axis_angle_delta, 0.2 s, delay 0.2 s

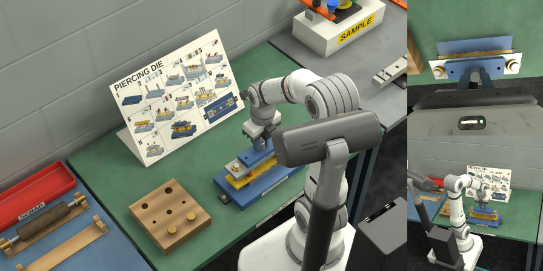R 378 -45 153, 1 0 -100, 8 -100 0, 25. Base. Camera -519 674 1556, 56 -33 -76, -55 -83 -5

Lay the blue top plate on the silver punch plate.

position: 0.0 0.0 0.0; gripper: 3.7
base: 0.0 0.0 0.0
